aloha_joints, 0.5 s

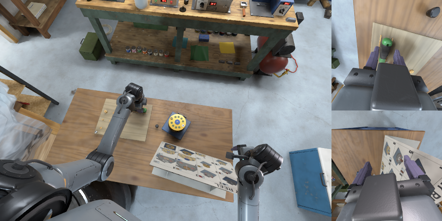R joints 1 16 -19 113 40 -114 40, 401 -245 199, 0 0 -100, -86 -51 0, 94. L joints 5 1 14 84 -12 -89 -70, 456 334 71, 1 0 -100, -93 -38 -1, 44. Torso joints 654. Base. Camera 210 27 912, 33 18 -93, 47 -88 0
[0.092, 0.022, 0.248, 1.473, -0.205, -1.558, -1.229, 0.46, 0.017, 0.272, -0.323, 1.966, 0.703, -1.986, 0.700, 1.00, 0.654, 0.000, 0.000, 0.000]

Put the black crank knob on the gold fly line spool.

[-0.036, 0.003, -0.055, 1.628, 0.039, -1.585, -0.804, 0.46, 0.017, 0.272, -0.323, 1.966, 0.703, -1.986, 0.700, 1.00, 0.654, 0.000, 0.000, 0.000]
